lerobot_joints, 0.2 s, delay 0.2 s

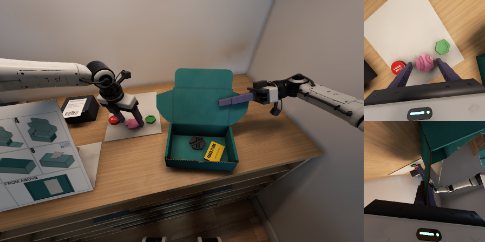R joints 71 44 -84 58 -18 79 111, 543 -145 153, -7 97 -22, -86 5 51, 3. L joints 101 38 -120 87 -85 59 31, 557 223 28, 16 -5 -99, -27 -96 0, 84. Torso joints 331. Base. Head 0 49. Camera 148 0 497, 66 0 -75, 0 -100 0
{"right_j1.pos": 71.4, "right_j2.pos": 44.4, "right_j3.pos": -84.1, "right_j4.pos": 57.5, "right_j5.pos": -18.2, "right_j6.pos": 78.6, "right_j7.pos": 110.8, "right_grip.pos": 2, "left_j1.pos": 100.9, "left_j2.pos": 37.7, "left_j3.pos": -120.0, "left_j4.pos": 86.8, "left_j5.pos": -84.8, "left_j6.pos": 59.2, "left_j7.pos": 31.4, "left_grip.pos": 66, "t1.pos": 330.8, "forward.pos": 0.0, "left.pos": 0.0, "turn_left.pos": 0.0, "pan.pos": 0.1, "tilt.pos": 48.6}

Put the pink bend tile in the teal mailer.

{"right_j1.pos": 71.5, "right_j2.pos": 44.4, "right_j3.pos": -84.1, "right_j4.pos": 57.6, "right_j5.pos": -18.2, "right_j6.pos": 78.6, "right_j7.pos": 110.9, "right_grip.pos": 0, "left_j1.pos": 100.2, "left_j2.pos": 37.6, "left_j3.pos": -120.2, "left_j4.pos": 86.9, "left_j5.pos": -85.6, "left_j6.pos": 58.4, "left_j7.pos": 31.7, "left_grip.pos": 34, "t1.pos": 330.7, "forward.pos": 0.2, "left.pos": 0.2, "turn_left.pos": 0.0, "pan.pos": 0.0, "tilt.pos": 48.6}
